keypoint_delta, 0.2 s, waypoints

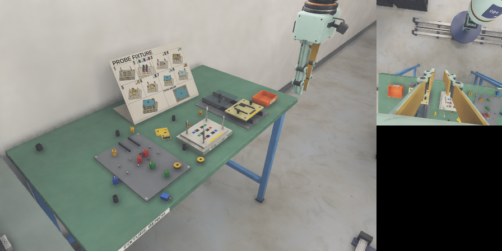R 389 411 833, 2 100 0, -68 2 -73, 30. Base. Camera 710, 1 57 82, 100 -1 0

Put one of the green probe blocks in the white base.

R453520490493501497499499503 B500500500
